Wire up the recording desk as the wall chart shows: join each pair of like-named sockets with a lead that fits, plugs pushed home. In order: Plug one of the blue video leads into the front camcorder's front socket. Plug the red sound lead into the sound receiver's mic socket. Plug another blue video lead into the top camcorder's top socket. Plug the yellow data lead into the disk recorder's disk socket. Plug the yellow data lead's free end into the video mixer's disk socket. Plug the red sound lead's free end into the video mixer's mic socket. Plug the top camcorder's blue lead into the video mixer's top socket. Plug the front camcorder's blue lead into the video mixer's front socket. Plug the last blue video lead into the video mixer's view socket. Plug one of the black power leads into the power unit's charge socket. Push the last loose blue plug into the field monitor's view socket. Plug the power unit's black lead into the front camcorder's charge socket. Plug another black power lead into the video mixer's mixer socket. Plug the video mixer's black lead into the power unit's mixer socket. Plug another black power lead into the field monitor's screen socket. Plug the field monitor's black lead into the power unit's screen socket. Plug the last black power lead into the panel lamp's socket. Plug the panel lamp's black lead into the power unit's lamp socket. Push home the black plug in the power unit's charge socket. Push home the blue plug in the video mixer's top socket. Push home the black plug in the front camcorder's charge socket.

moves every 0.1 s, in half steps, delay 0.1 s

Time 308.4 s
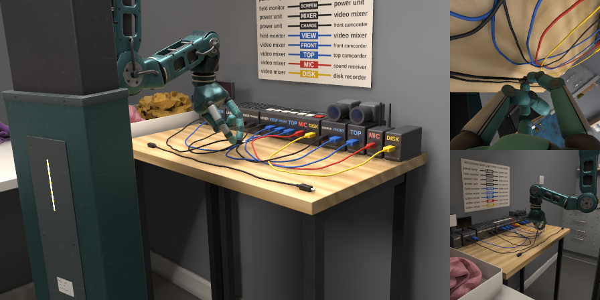C515 R501575560548581467566442453021t500530605i511506654m488507655e446529519

R451502595500442503500
R451496595501440501500
R451492595501440501500
R452494596501442501500
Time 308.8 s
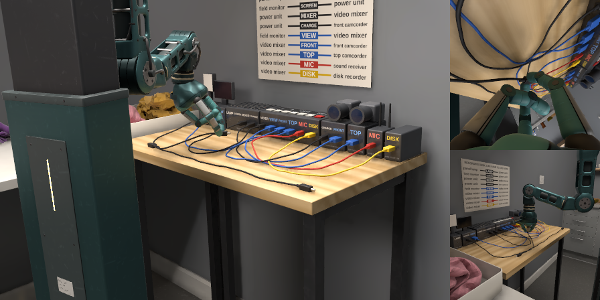C515 R491575581557582489580442485021t500530605i511506654m488507655e451529523

R455498596500442500500
R464500604500442500500
R481502606500442503500
R519508605500444503500
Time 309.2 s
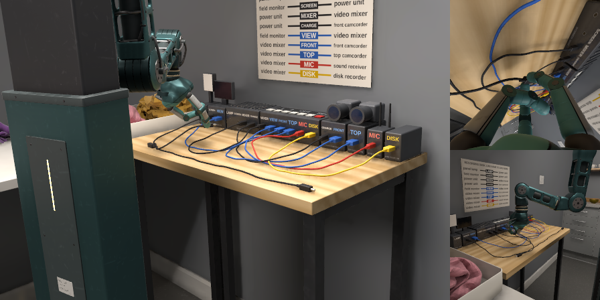C515 R482574599557581511580442516021t500530606i511506654m488507655e453529534

R557516596500450500500
R571520579500460500500
R566518561501470501500
R552514544501480501500
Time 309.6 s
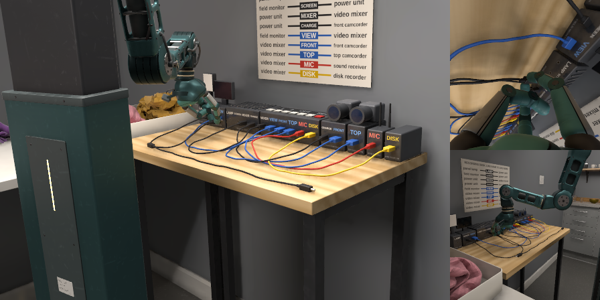C515 R490578623547582532567443547021t500530605i511506654m488507655e458527549

R537508530500490500500
R522504517
R512500511
hold
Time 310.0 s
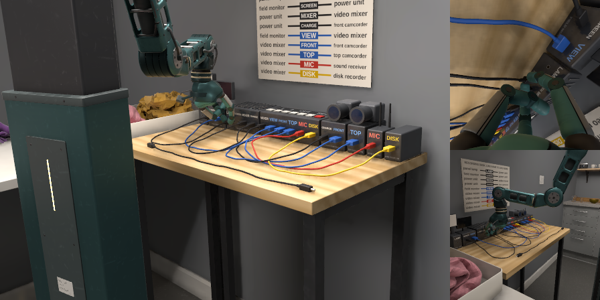C515 R498580631544582537563443553021t500530606i511506654m488507655e462524556

hold
hold
R503504500
R504508501
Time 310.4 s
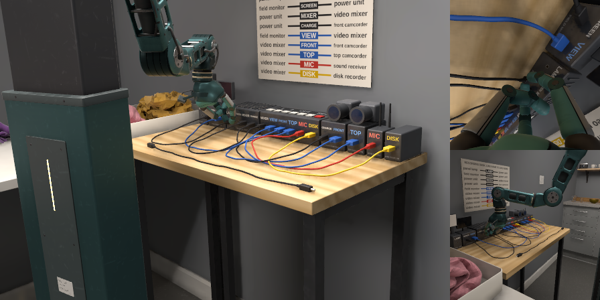C515 R499580631544582537563443553021t500530605i511506654m488507655e463524557

hold
R503502503
hold
hold
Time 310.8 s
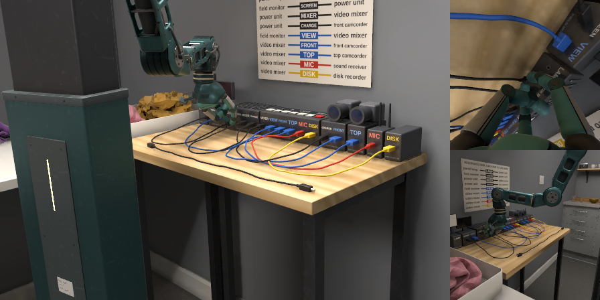C515 R500581631544582537563443553021t500530605i511506654m488507655e463524557

hold
hold
R500498500500502500500
R501498501
R504498504
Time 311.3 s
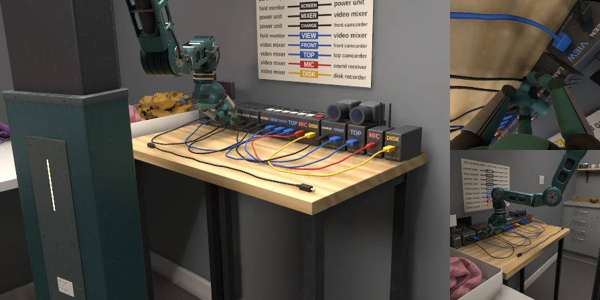C515 R500581631544582537563443552021t500530606i511506654m488507655e463524557

R506500505
R506500505
R505500507
R505500507
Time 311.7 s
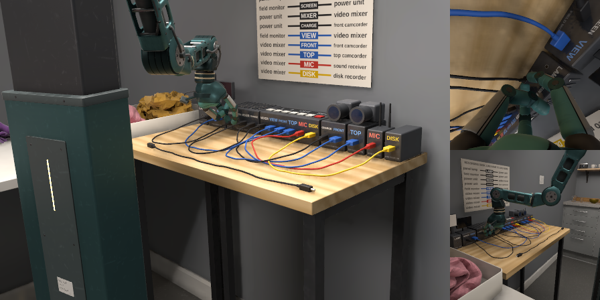C515 R501581632544582536563443552021t500530605i511506654m488507655e464523559

R506502505
R509504502
R509502502
R506498505
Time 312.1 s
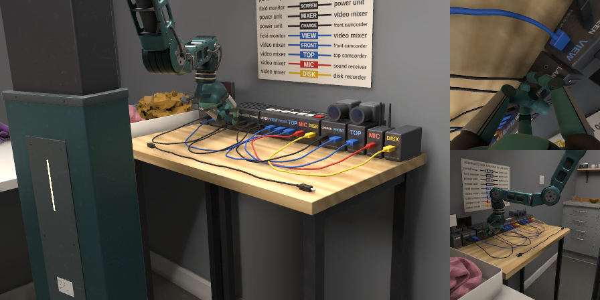C515 R501581633544582536563443552020t500530606i511506654m488507655e464523559

hold
hold
hold
Rt500499499i508504500m497502500
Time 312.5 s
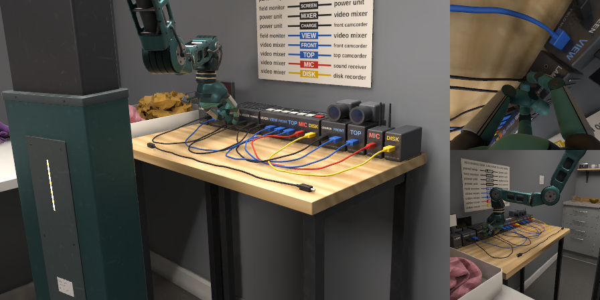C515 R502581633544582536563443552020t500530605i511506653m488507655e464523559

Rt500499500i507504500m496503501
Ri507504499m494503500
Rt500500502i506503500m496503501
Ri501501500m499501499
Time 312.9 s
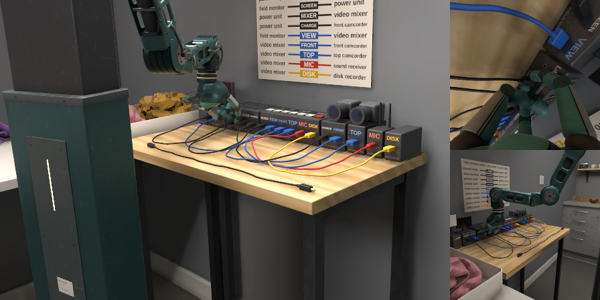C515 R502581633544582536563443552028t500529605i517510653m484509655e465523560

Rm500500498
Ri498499500m501499497
hold
Rm500500499
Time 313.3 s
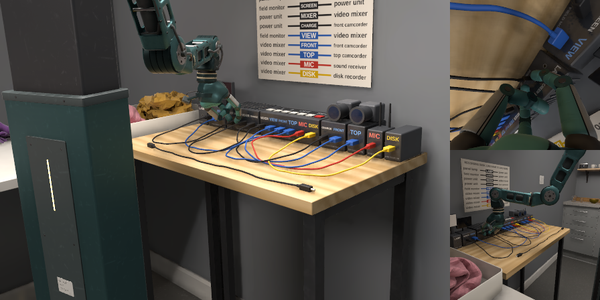C515 R502581633544582537563443552028t500529607i518510653m484509653e465523560

Rm499501500
hold
hold
R491502492500498500500
R482504484500494500500
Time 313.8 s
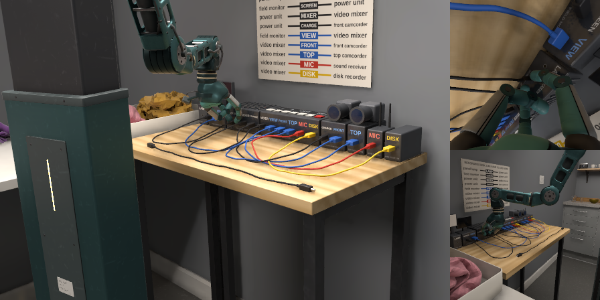C515 R502581633544582537563443552029t500529607i517510653m483510653e465523560

R481506483500494500500
R485506487500494500500
R493504493
hold
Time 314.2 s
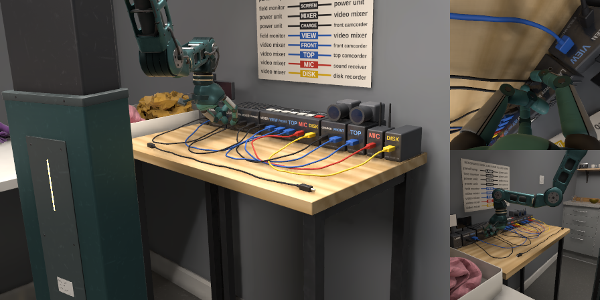C515 R499582631543582538562443554029t500529607i517510653m483510653e463524556

hold
Ri492495500m508496500
hold
hold
